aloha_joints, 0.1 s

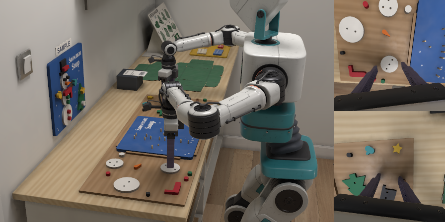R joints 80 62 -89 88 85 -82 41, 486 -392 822, 0 0 -100, -26 -97 0, 62. L joints 84 57 -91 123 83 -87 77, 372 220 856, 0 0 -100, 16 -99 0, 83. Torso joints 331. Base. Camera 132 1714 1701, 15 -90 -40, -98 -17 1
[1.459, 0.989, -1.587, 2.155, 1.457, -1.510, 1.336, 0.65, 1.391, 1.077, -1.554, 1.529, 1.490, -1.428, 0.718, 0.48, 0.331, 0.000, 0.000, 0.000]

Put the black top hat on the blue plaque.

[1.459, 0.989, -1.586, 2.156, 1.457, -1.510, 1.336, 0.65, 1.422, 1.091, -1.533, 1.550, 1.503, -1.477, 0.722, 0.48, 0.331, 0.000, 0.000, 0.000]
